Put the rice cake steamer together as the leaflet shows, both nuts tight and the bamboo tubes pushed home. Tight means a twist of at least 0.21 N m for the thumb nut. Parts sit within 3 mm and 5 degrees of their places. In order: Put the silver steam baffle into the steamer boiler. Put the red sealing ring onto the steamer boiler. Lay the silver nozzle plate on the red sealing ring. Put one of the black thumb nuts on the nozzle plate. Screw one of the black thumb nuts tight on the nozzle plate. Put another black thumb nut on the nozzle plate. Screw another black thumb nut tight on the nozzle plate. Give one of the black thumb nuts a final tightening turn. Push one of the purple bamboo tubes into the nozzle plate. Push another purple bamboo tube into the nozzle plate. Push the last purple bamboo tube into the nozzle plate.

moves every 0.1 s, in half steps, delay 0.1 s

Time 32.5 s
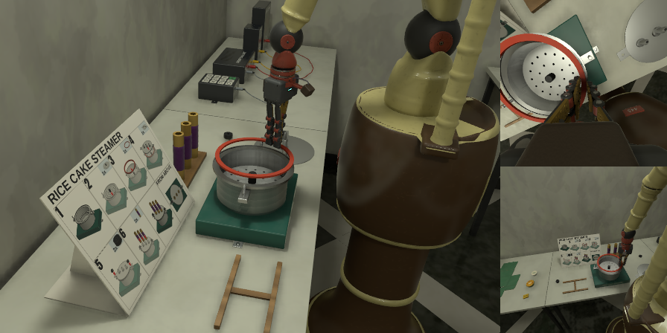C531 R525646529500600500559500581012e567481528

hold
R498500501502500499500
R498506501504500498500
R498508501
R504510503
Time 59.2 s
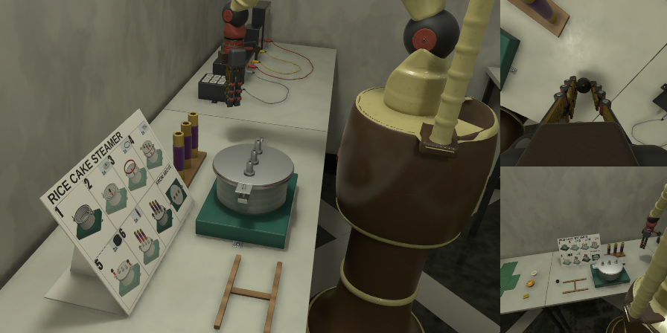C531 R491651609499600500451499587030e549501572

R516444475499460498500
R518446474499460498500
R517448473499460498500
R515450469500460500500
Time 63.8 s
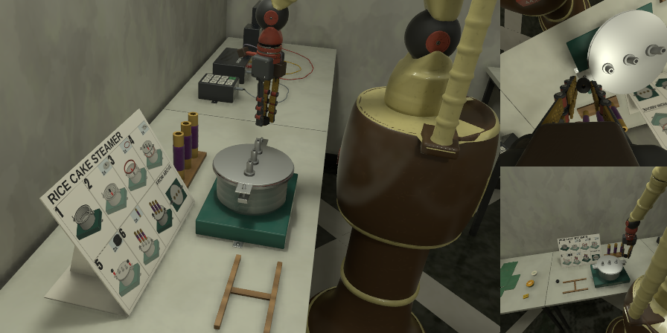C531 R517637539500600500450500413030e571478534

R501526502
R499522503
R502518504
R502514504
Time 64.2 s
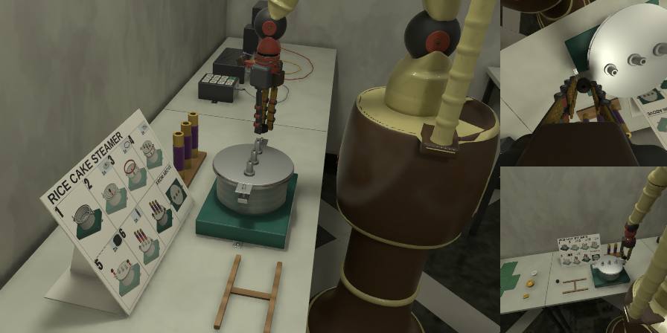C531 R516643539500600500450500413030e565482535

R503510501
R503504501
hold
hold
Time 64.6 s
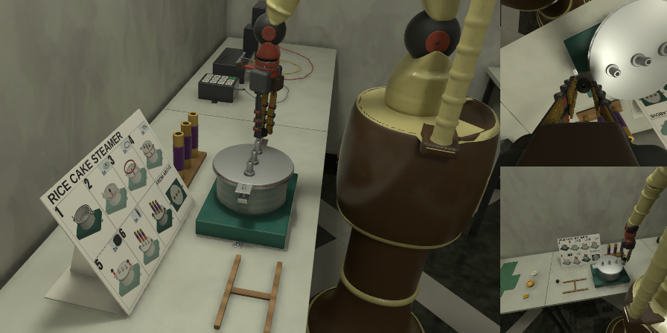C531 R516645539500600500450500413030e564483535

hold
R503498501
R504500500
hold
R504502500
R503502501
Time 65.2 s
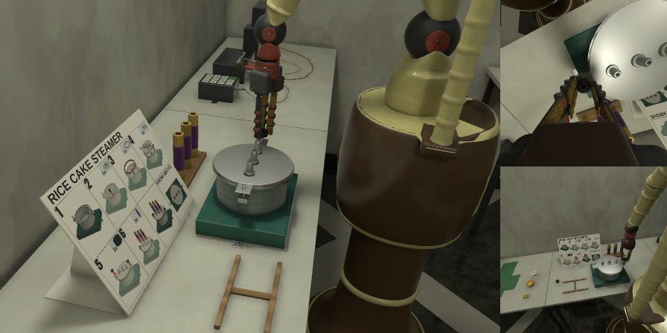C531 R516646539500600500450500413030e564483535

R503502501
R501500502
R501502502
R501504502
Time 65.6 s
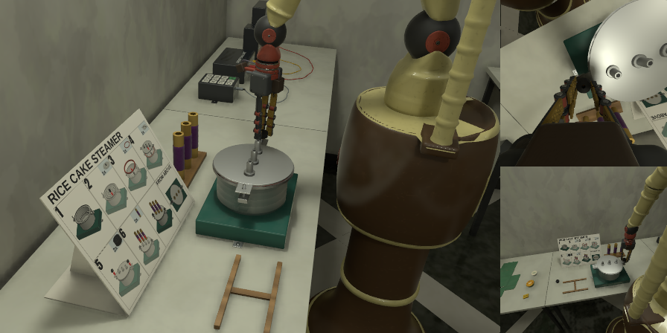C531 R516647539500600500450500413030e563484535

R501502502
R503502501
R504502503
R503496501
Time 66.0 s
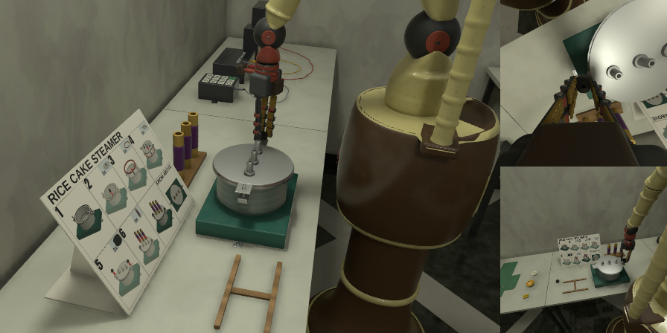C531 R516648539500600500450500413030e562485535

R504496503
hold
hold
hold
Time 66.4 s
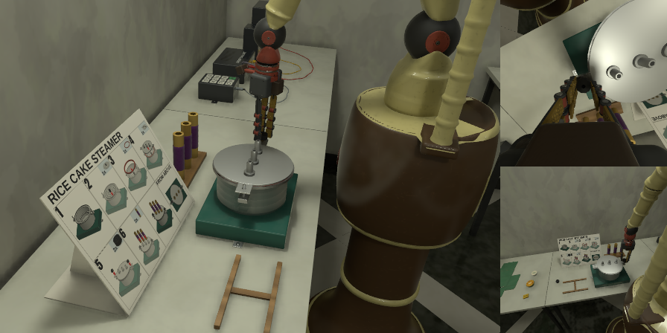C531 R516648539500600500450500413029e562485535

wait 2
R504498503
R502500504
R502502504500520500500
R502504504500552500500
R505502504500576500500
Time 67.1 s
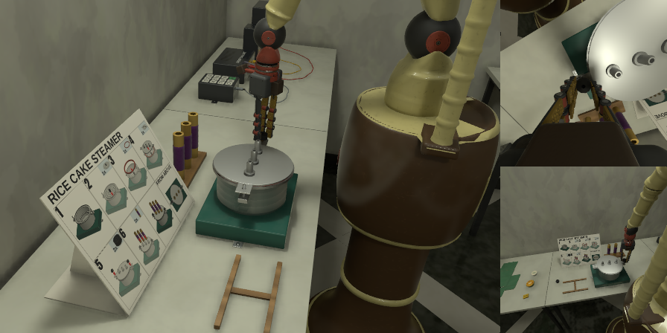C531 R516648539500600500443500418029e562485535

R505502504500586500500
R505502504500586500500
R506502503501586502500
R506500503501586502500
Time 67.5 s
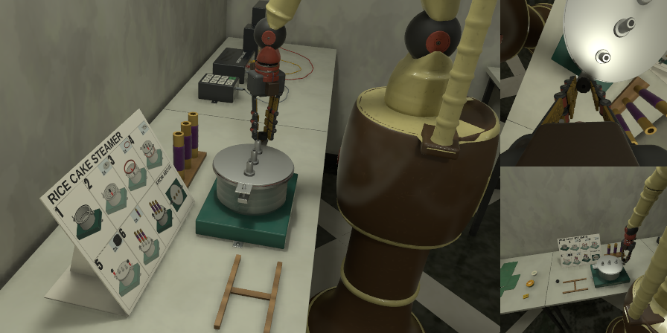C531 R516648539500600500407500463029e562485535

R506500503500586500500
R506500503500586500500
R506502503500586500500
R506502503500586500500
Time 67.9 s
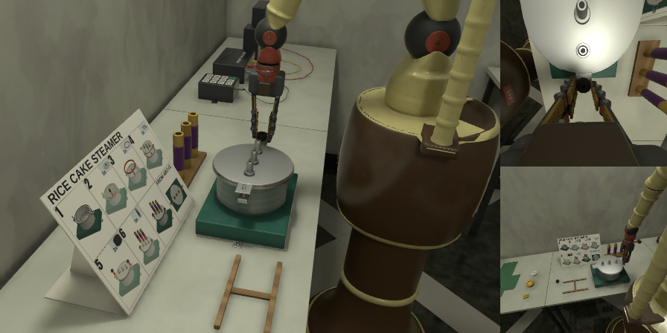C531 R515648539500600500404500529029e562485535

R506500503500588500500
R507500501500588500500
R507502501500586500500
R507502501500586500500
